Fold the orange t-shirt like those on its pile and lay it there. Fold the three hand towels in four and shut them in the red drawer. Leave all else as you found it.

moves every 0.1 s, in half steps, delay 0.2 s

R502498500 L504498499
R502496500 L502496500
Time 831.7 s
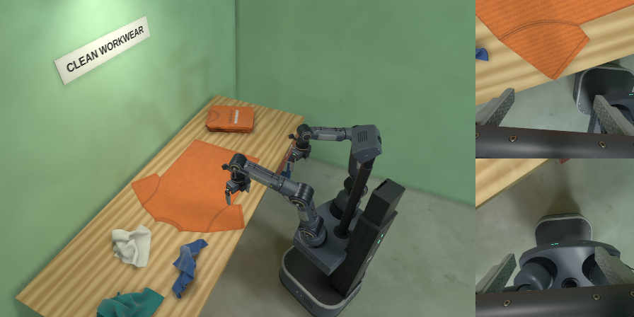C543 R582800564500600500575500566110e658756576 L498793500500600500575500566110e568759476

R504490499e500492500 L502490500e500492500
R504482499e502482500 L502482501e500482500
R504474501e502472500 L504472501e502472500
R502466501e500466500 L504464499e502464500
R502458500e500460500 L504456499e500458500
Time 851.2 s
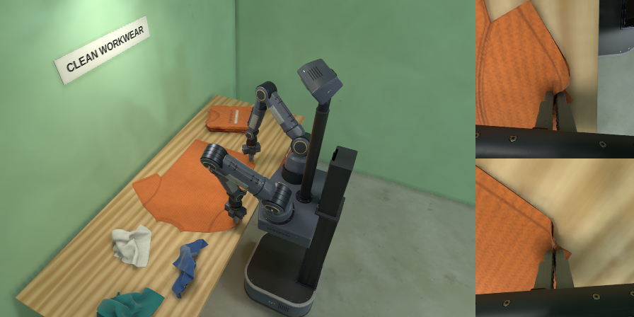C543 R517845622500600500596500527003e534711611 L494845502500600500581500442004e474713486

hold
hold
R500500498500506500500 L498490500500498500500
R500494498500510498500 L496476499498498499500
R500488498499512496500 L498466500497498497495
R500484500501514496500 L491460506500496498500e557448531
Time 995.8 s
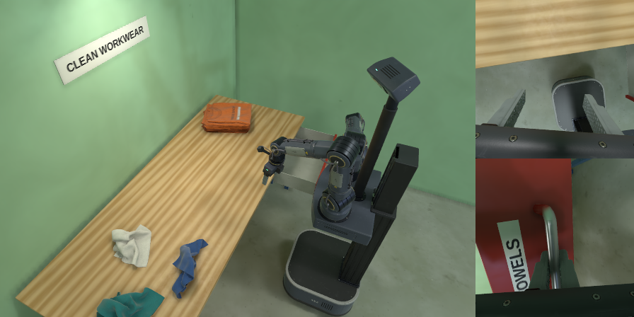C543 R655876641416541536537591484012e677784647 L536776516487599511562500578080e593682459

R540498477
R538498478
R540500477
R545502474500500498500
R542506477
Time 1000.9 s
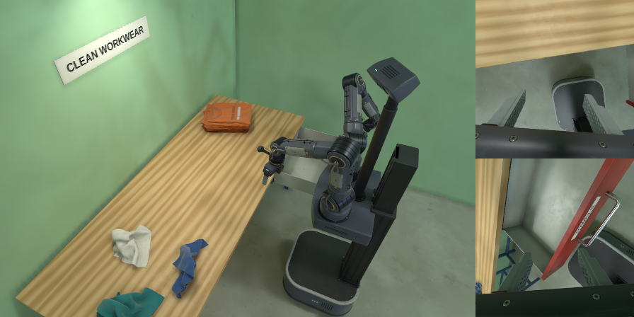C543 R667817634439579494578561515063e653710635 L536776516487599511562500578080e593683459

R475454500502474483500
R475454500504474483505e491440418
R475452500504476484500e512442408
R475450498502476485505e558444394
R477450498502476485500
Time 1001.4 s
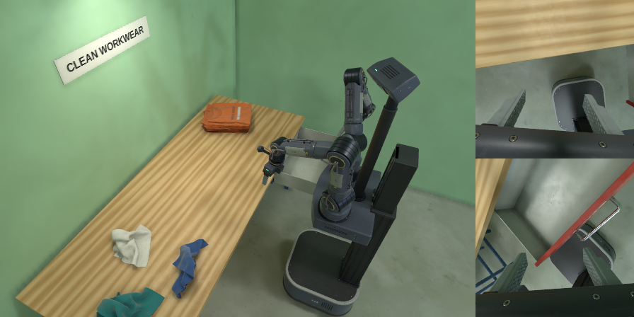C543 R660805634455588485581548534077e647692615 L536776516487599511562500578080e593682459

R481454499505476486505e651480389
R481454499509478485500e636504409
R482448501513478484506
R480446495514478484500
R480448493514478484505
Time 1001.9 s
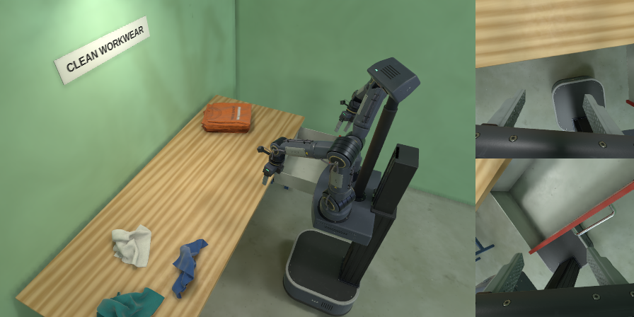C543 R654793634470594481578535552087e674684589 L537776516487599511562500578080e593682459

R479446489514478484500
R477446489513478486506
R476446488513478486500
R474446486513476486504
R478450485512480489500
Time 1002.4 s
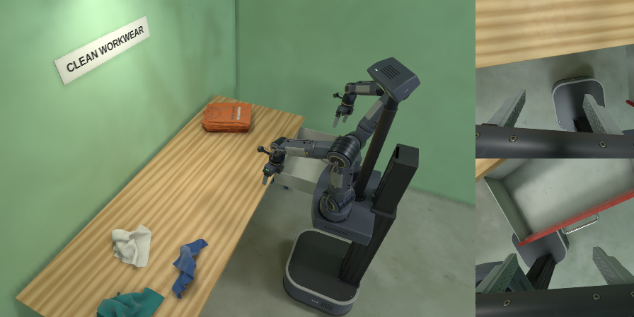C543 R649779633487599490569517570104e686687575 L536776516487599511562500578080e593682459

R480456487510482489500
R485466489508486492500
R488474493507490494500
R495484495503494497500
hold
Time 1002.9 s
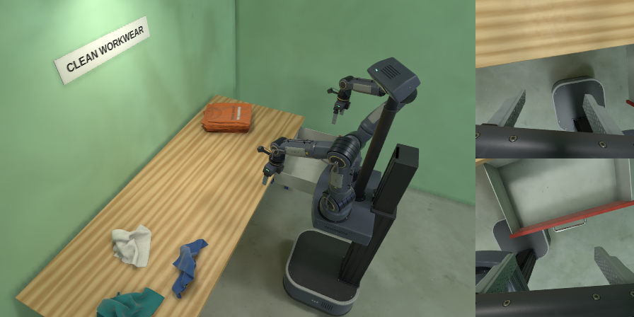C543 R643767630498600499557502582108e691689571 L536776516487598511562500578080e593682459

hold
hold
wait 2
R500502498
hold
hold
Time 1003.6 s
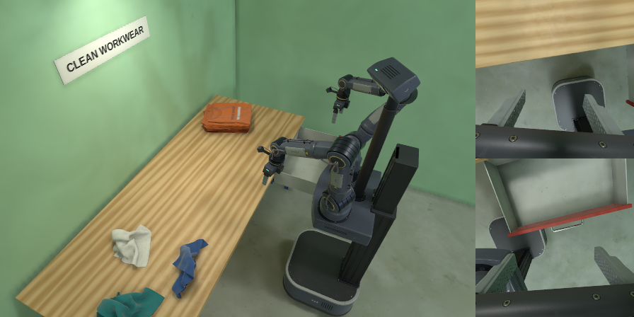C543 R643765629500600500555500583108e691689571 L536776516487598511562500578080e593682459

hold
B500501500
B502505500
B505511500
B508519500
B510526499
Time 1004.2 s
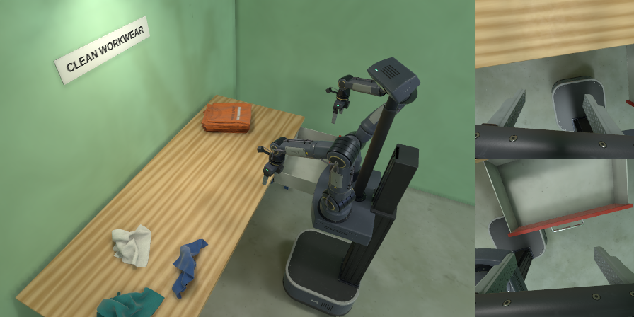C543 R642766629500600500555500583108e691689570 L536776516487598511562500578080e592682459

B512532499
B515539499
B518545499
B521551499
B522554499
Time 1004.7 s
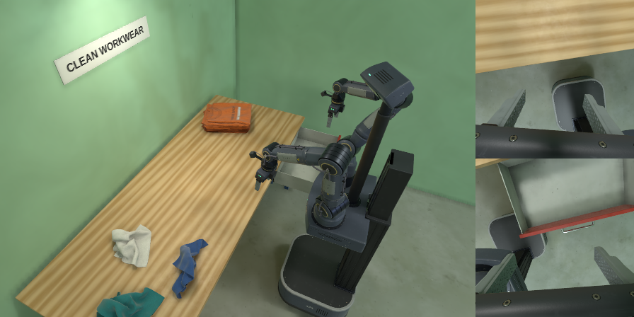C543 R632766618500600500555500583108e680689559 L526776505487598511562500578080e581682448

B524559499
B525563499
B526567499
B527567499
B529571498
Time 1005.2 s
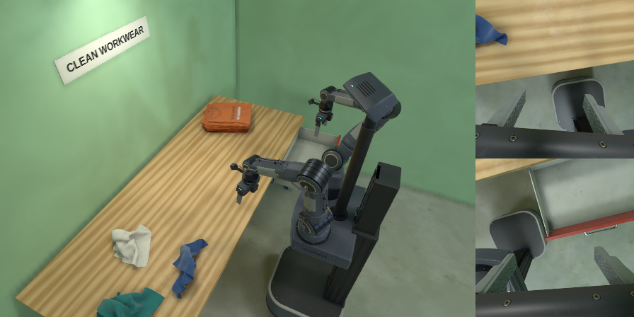C543 R610766597500600500556500583108e658689538 L503776484487598511563500578080e559682427

B528570498
B528571498
B528571499
B528569499
B527568499
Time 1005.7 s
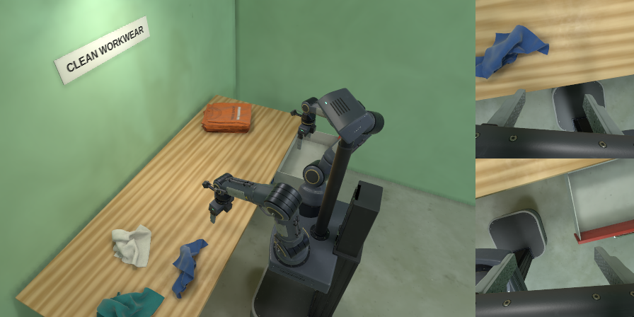C543 R583766570500600500556500583108e631689510 L475776457487598511563500578080e531682400

B526564499
B524561499
B523557499
R502500501 B521553499
B519547499
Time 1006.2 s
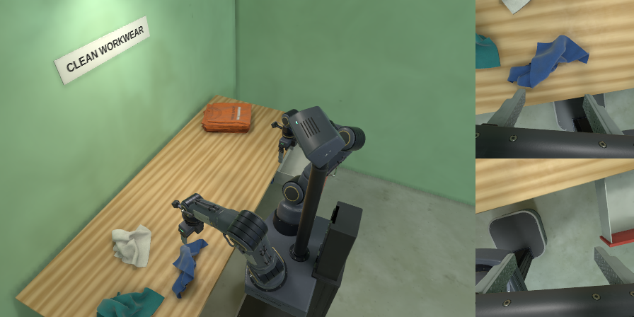C543 R557766544500600501556500583108e605689485 L449776432487599511563499577080e504682375

B516541499
B514536499
B511528499
B509522499
B506515500
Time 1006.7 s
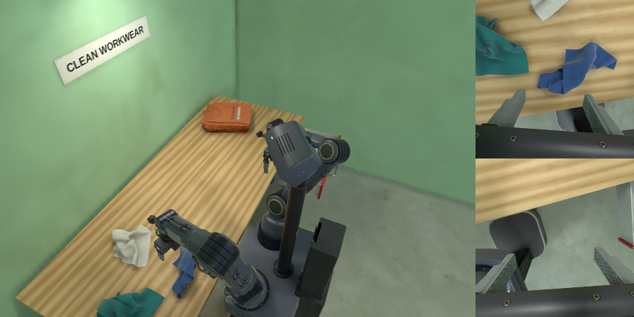C543 R539766527500600501557500582108e587689467 L431776415487599511564499577080e486682358

B503508500
hold
hold
hold
hold
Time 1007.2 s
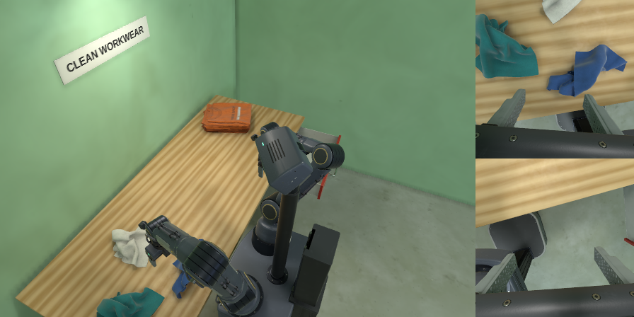C543 R533766522500600501557500582108e581689462 L425776410487598511564499577080e480682353

R497500497 L500500498500502500503
R489504490 L500502502500506500500
R477510481500500500494 L500506506498512500496
R463514470 L497510511498520499500
R455518462500500500488 L495512512496526499490
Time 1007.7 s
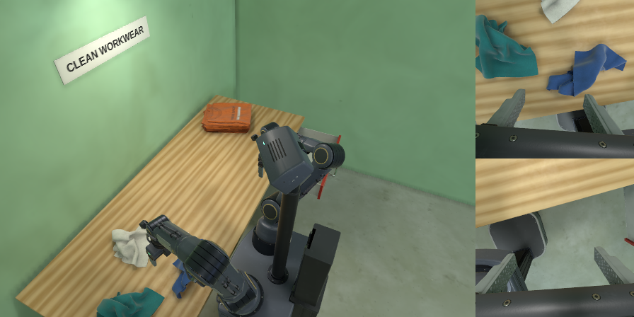C543 R533766521500600500557500582108e581689462 L426776411487599512565500576083e480682353

R447522456 L495514514496528499500
R443524457500500500492 L498516515496530499497
R443524455 L498516515496532499500
R442524453498500500495 L496516516496532499497
R442524453 L496516516496532499500
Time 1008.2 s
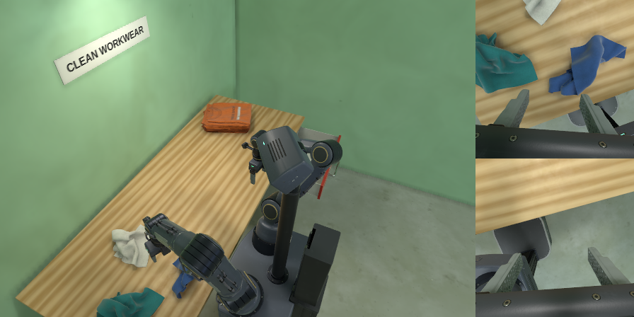C543 R521771512500600501557499582090e579688466 L424779414490599511580501560070e476682358

R442524453500498502494 L498516515496532499497
R442524453 L498516515496532499500
R442524453499500502494 L498516515496530499497
R441524455 L496516516496532499500
R441524455498500500495 L496516516496532501496
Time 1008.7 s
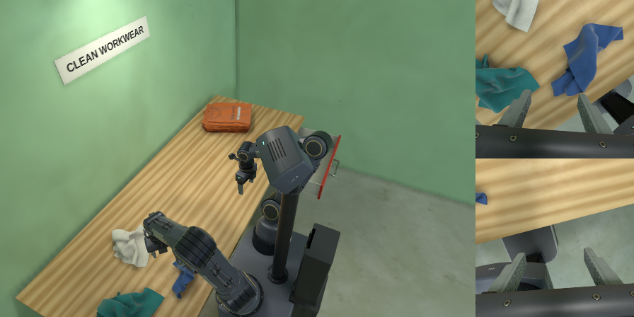C543 R506778500500600501556499583079e572686474 L423784418494599509594502534064e471683364

R445524454 L497516513496532501500
R445524454500500500494 L497516513496530499497
R443522455 L498514515496532499500
R443522455500498502494 L496514516498530499497
R445524454 L498516515498532499500
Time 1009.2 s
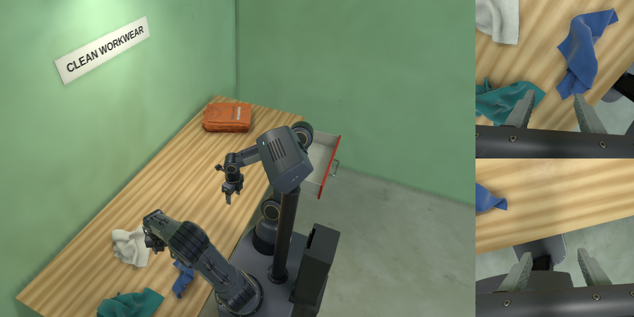C543 R491784489501600500557499582062e557684486 L422788422497600506600503506054e465685370

R444526452499500502495 L497516513496532499497
R442524453 L495516514496532499500
R443524455500500500496 L495514514496530499500
R449520462 L497512513496528501500
R459518467 L501512512496524501497
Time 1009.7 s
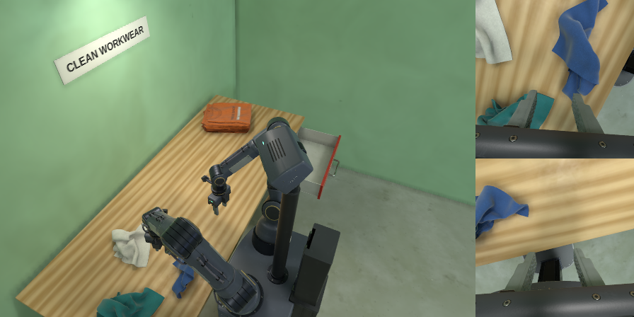C543 R476791477500600500556500583051e536685494 L421793426500600503598501478048e460688375

R471512474499500502500 L500508508498518500500
R479510481 L500506506498512500500
R489504490 L500502502500506500500
R497500495500500500503
hold
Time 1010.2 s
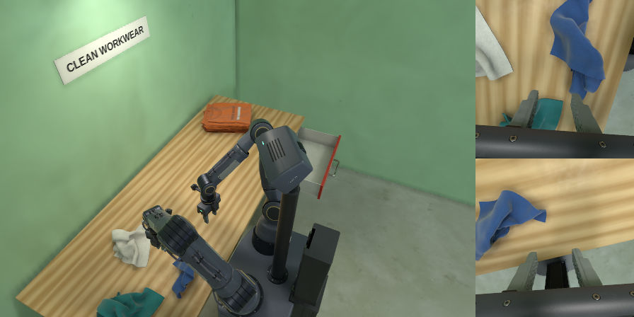C543 R466795470500600500556500583047e521688496 L420796429500600500592500460045e457690378

L502498500
R502500500500500500495
hold
hold
R502498500500500500505
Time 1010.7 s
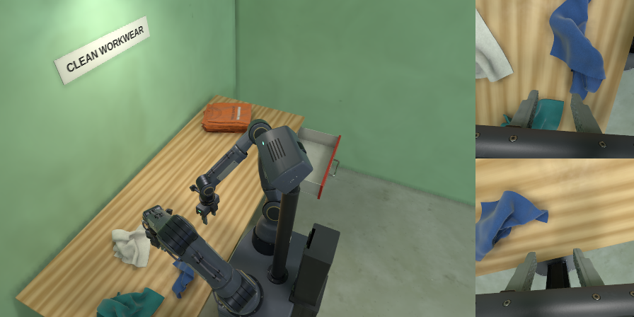C543 R465795469500600500556500583050e520688496 L420796429500600500591500459045e456690378

hold
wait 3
R504498499
hold
hold
hold
